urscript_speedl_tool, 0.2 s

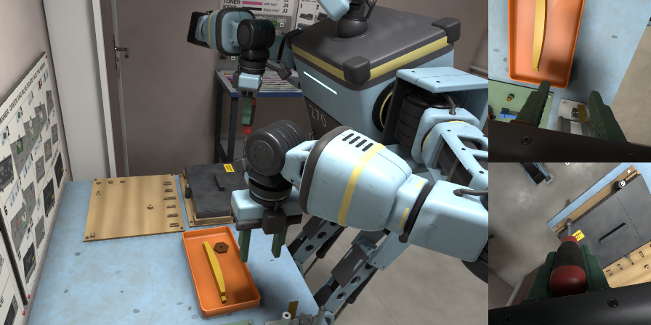R 40 351 887, -1 100 0, -16 0 -99, 29. L 68 442 481, 0 100 1, 96 0 27, 50. Base. Camera 1399, 4 48 88, 100 -9 0

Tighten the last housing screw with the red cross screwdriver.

speedl(in_tool([0.001, 0.003, 0.005, -0.02, -0.05, -2.26]), a=5) # right
rq_move(255) # right
speedl(in_tool([0.000, 0.000, 0.000, 0.00, 0.00, 0.00]), a=5) # left
rq_move(140) # left
set_base([0.000, 0.000, 0.00])
